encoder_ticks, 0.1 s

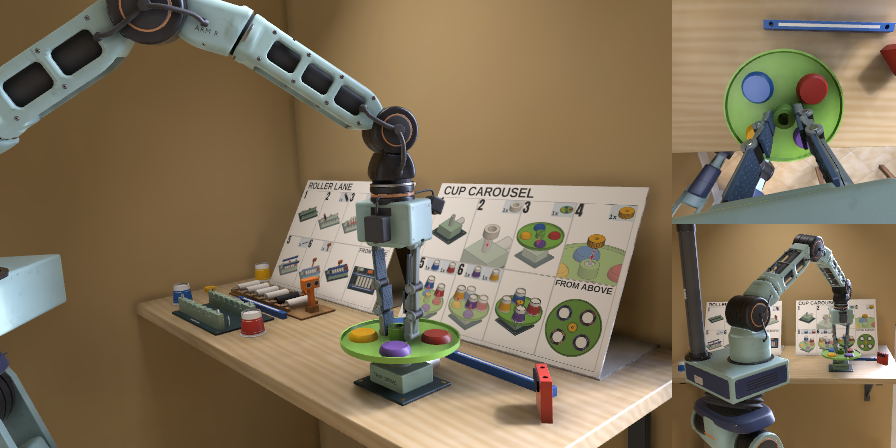R joints -5 54 10 72 -10 55 -37, 630 118 898, -1 0 -100, 81 -59 0, 31. Torso joints 392. Base. Camera 616 -730 1171, -8 99 -14, 100 7 -7
1990,2660,2166,2872,1931,2675,1632,31,392,0,0,2048

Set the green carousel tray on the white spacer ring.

1990,2662,2167,2872,1932,2674,1631,22,392,0,0,2048
